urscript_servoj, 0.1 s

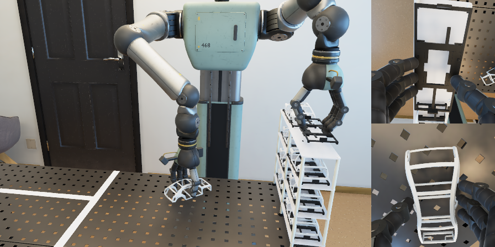R joints 86 12 -123 82 -56 0 -59, 533 -74 44, 1 0 -100, -77 -64 -1, 59, tips 0 -36 149, 23 43 147, 0 41 149, -23 43 146. L joints 119 21 -136 65 -69 39 -139, 665 270 338, 0 0 -100, 1 -100 0, 45, tips 0 34 145, 23 -29 146, 0 -29 146, -23 -29 146. Torso joints 784. Camera 1452 57 594, -93 -14 -33, -15 99 0
servoj([1.5092, 0.2173, -2.1401, 1.4261, -0.9769, 0.0031, -1.0289]) # right
rq_move(135) # right
set_thumb([0.000, -0.036, 0.149]) # right
set_index([0.023, 0.043, 0.147]) # right
set_middle([0.000, 0.041, 0.149]) # right
set_ring([-0.023, 0.043, 0.146]) # right
servoj([2.0810, 0.3593, -2.3794, 1.1401, -1.2056, 0.6800, -2.4213]) # left
rq_move(164) # left
set_thumb([0.000, 0.034, 0.145]) # left
set_index([0.023, -0.029, 0.146]) # left
set_middle([0.000, -0.029, 0.146]) # left
set_ring([-0.023, -0.029, 0.146]) # left
set_torso([0.784])

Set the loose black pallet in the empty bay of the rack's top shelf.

servoj([1.4987, 0.2076, -2.1433, 1.4022, -0.9758, 0.0156, -1.0388]) # right
rq_move(164) # right
set_thumb([0.000, -0.033, 0.148]) # right
set_middle([0.000, 0.036, 0.149]) # right
servoj([2.0705, 0.3601, -2.3754, 1.1431, -1.1981, 0.6706, -2.4135]) # left
rq_move(194) # left
set_thumb([0.000, 0.017, 0.140]) # left
set_index([0.023, -0.020, 0.144]) # left
set_middle([0.000, -0.020, 0.144]) # left
set_ring([-0.023, -0.020, 0.144]) # left
